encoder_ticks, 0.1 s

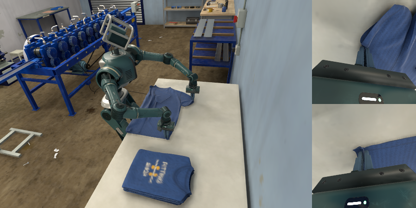R joints 75 56 -96 92 -100 72 -52, 465 -316 815, 0 0 -100, -100 1 0, 5. L joints 78 22 -98 57 -93 73 -54, 583 168 815, 1 -1 -100, -100 1 -1, 4. Torso joints 396. Base. Camera 737 -1296 1817, -26 77 -58, 96 27 -7
2897,2689,958,3099,915,2870,1462,5,2937,2296,934,2699,991,2878,1438,4,396,0,0,2048

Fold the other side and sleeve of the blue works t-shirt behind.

2903,2689,962,3099,919,2878,1460,7,2946,2305,935,2718,981,2870,1449,0,396,0,0,2048
